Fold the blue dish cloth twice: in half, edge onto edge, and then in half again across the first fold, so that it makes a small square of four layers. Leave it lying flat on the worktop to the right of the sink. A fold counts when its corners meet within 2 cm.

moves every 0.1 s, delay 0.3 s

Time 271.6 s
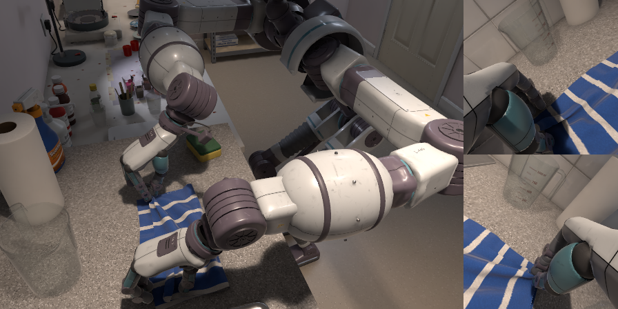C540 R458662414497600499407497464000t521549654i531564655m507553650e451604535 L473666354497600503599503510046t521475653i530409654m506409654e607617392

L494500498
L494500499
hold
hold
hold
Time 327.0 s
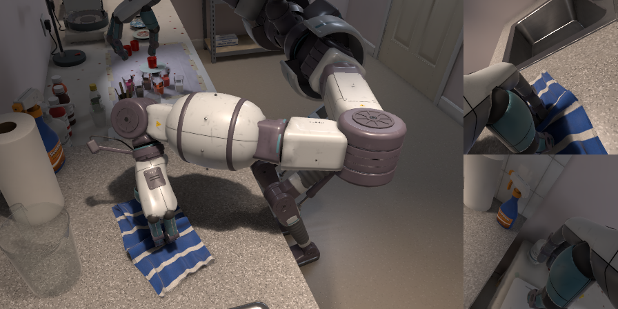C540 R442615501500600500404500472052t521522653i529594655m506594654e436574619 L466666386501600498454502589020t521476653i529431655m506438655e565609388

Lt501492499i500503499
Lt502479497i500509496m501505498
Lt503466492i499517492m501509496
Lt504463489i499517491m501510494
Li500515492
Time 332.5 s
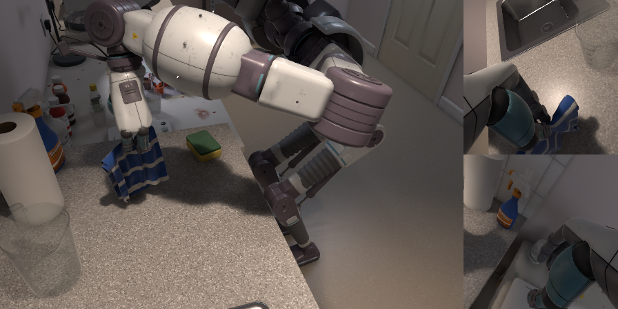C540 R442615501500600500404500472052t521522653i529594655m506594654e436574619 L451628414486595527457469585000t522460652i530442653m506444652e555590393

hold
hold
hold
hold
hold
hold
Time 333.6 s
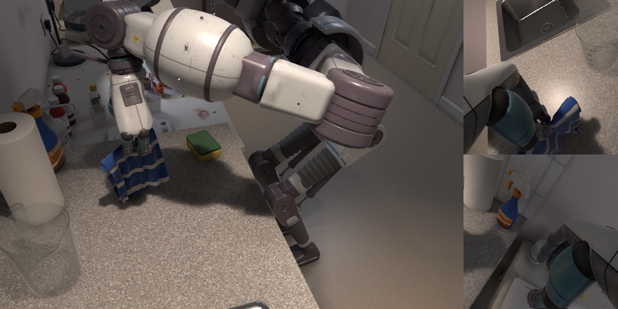C540 R442615501500600500404500472052t521522653i529594655m506594654e436574619 L452630413486595527456469585000t522460652i530442653m506444652e555591393

L519518462493500497500e519513495
L519518463493500497500e519511496
L519520463493500497500e519513496
L518524465492500497500
L517528466492500496500
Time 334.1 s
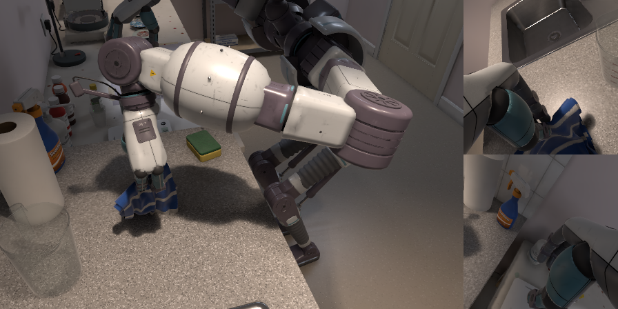C540 R442615501500600500404500472052t521522653i529594655m506594654e436574619 L461641395490598519456478587000t522460652i530442653m506444652e564600390

L517529467492500496500e514523496
L516528468493499497500e512522497
L515526471493499497500
L513521475494500497500
L509515482495500498500
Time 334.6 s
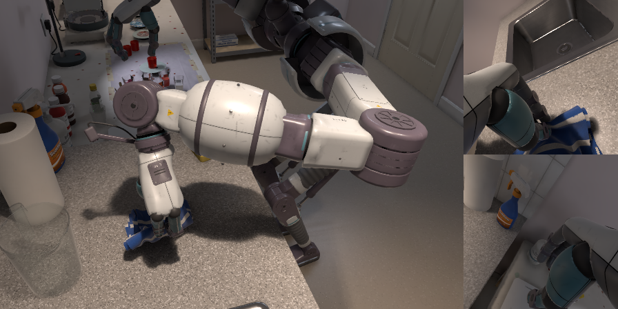C540 R442615501500600500404500472052t521522653i529594655m506594654e436574619 L471654376497600507455492589000t522460652i530442653m506444652e573608388

L507511488497500499500
L504507494e503507499
L501503497499500500500e501507499
L500500499499500500500e500502500
L500500500
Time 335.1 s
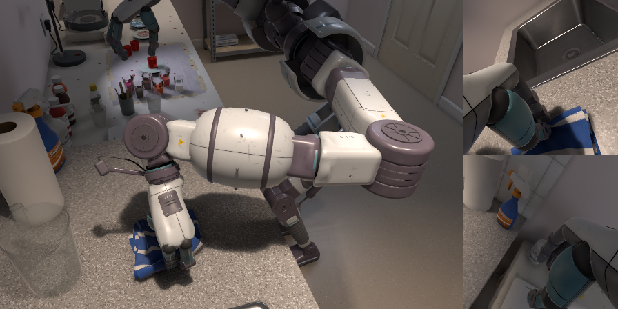C540 R442615501500600500404500472052t521522653i529594655m506594654e436575619 L476663366501600500454501589000t522460652i530442654m506444652e578614387

hold
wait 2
Lt502477492i499512494m500500499
L500500499t500499499i500488502m499481503
L501499499t499522501i500467502m499459503
L501500498t499531502i499458501m500457502
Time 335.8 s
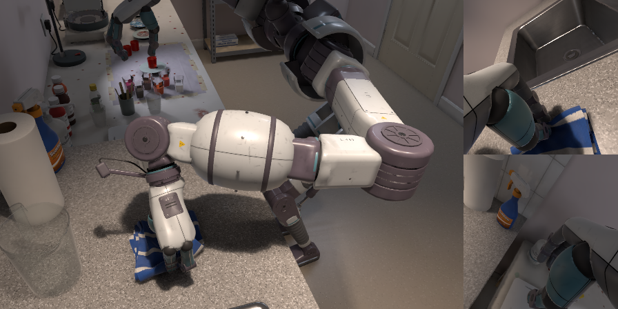C540 R442615501500600500404500472052t521522653i529594655m506594654e436574619 L476663365501600499454501589000t522460652i530442654m506444652e578616387

L502499497i498466500
L504499495t500513500i499482498
L506498494
L507498493i500499500
L508497492
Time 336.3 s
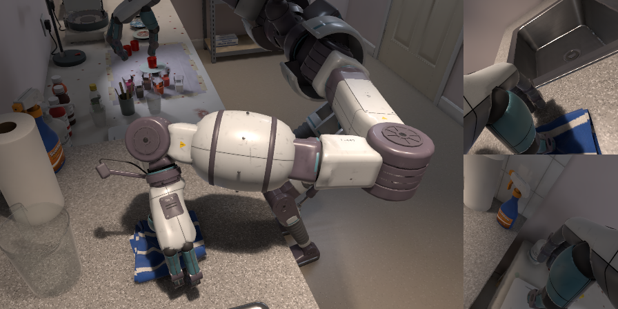C540 R442615501500600500404500472052t521522653i529594655m506594654e436574619 L477663364501600499454501589062t521484654i531402656m506400655e579616387

L509495491
L510492491501502500500
L511488491502504501500
L509481492503508502500
L506475494504511502500
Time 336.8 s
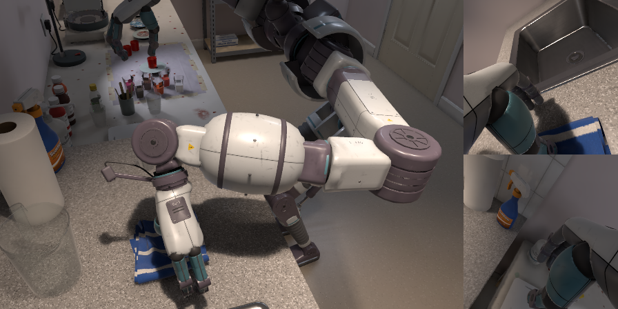C540 R442615501500600500404500472052t521522653i529594655m506594654e436574619 L481661361500600499454501589070t522488653i530397655m506397655e582617387

L503472498504512502500
L498472504504512501500
L490476517504511501500
L482480530503508501500
L477486540501506501500
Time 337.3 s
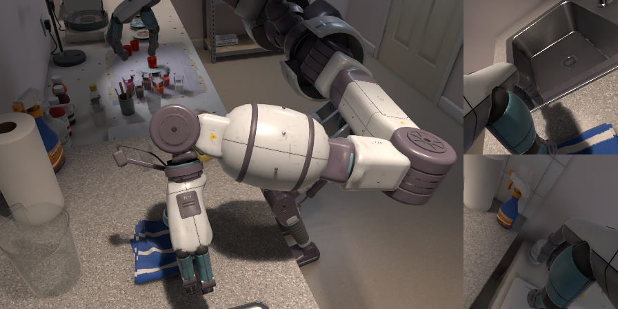C540 R442615501500600500404500472052t521522653i529594655m506594654e436574619 L484651358498600505468495595070t522488653i530397655m506397655e589619388

L476491543501505500500
L480495537
L485497526501502500500
L492498513
hold
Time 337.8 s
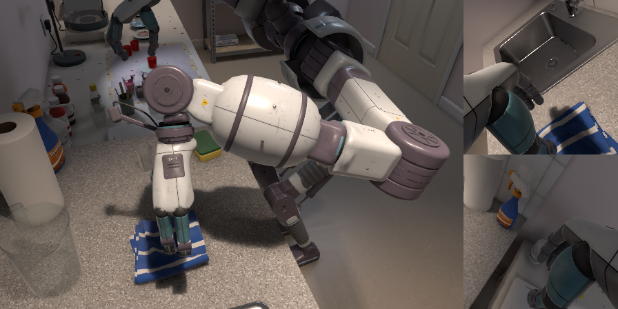C540 R442615501500600500404500472052t521522653i529594655m506594654e436574619 L476642373498600509482491598070t522488653i530397655m506397655e583615387

hold
hold
L502506503497503500500t500503500i500496500m500496500
L505512507493507499500t500507500i500493500m500493500
L508517509490509499500t500510500i500490500m500490500
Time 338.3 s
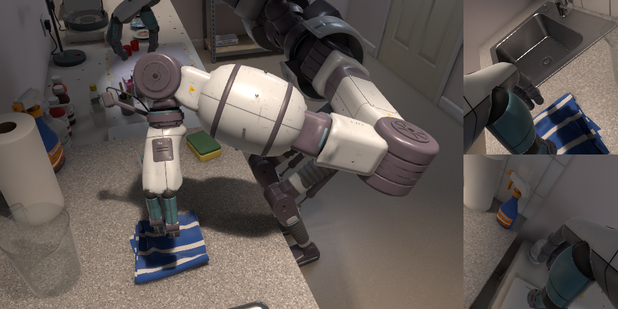C540 R442615501500600500404500472052t521522653i529594655m506594654e436574619 L471641380498600509484490598070t522488653i530397655m506397655e579613387

L508519509489510500500t500511500i500489500m500489500
L507520509488511500500t500512500i500489500m500489500
L507522508489510499500t500512500i500489500m500489500
L505523506493506499500t500510499i500493500m500490500
L503522504498502500500i500494499
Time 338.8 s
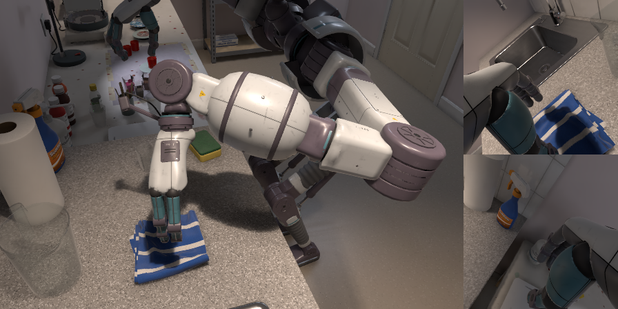C540 R442615501500600500404500472052t521522653i529594655m506594654e436574619 L474647383499600497496503600089t522497654i530387655m506387655e584617387

L501518502
L501513500
L501507500
hold
hold
